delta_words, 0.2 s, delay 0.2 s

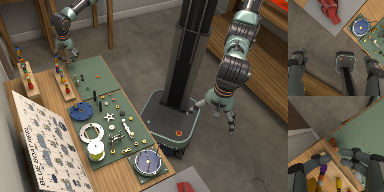R -342 949 1066, 0 100 -1, 100 0 -5, 17, tips 0 -18 129, 12 17 131, -12 16 131. L 277 696 517, 0 100 0, -92 0 39, 126, tips 0 75 145, 12 -74 147, -12 -74 147. Base. Camera 1007, 6 75 66, 100 -7 0

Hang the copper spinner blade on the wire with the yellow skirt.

R left 2 down 8 away 6 ccw 3t500500500i500500500m500501500 L right 1 away 1 tipaway 0 B500500500
